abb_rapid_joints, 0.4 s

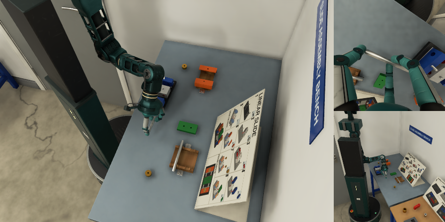R joints 86 2 104 -36 -90 -115, 41 -334 61, 2 1 -100, 92 40 2, 46, tips 0 -68 153, 11 7 154, -12 7 154. Torso joints 844. Base. Camera -325 -876 1128, 34 42 -84, 70 -71 -6
MoveAbsJ [86.1,1.5,103.9,-36.1,-90.1,-114.9], vmax, fine, tool0;
g_MoveTo 46.3;
Set_thumb [0.0,-68.0,152.7];
Set_index [11.3,6.5,153.5];
Set_middle [-11.6,6.7,154.2];
Set_torso [843.8];
Set_base [0.0,0.0,0.0];

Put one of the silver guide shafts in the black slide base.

MoveAbsJ [85.3,-1.5,102.0,-36.4,-86.3,-111.2], vmax, fine, tool0;
g_MoveTo 31.4;
Set_thumb [0.0,-67.4,152.8];
Set_index [-3.3,-1.9,144.9];
Set_middle [2.3,-1.2,146.6];
Set_base [-0.1,0.0,0.0];
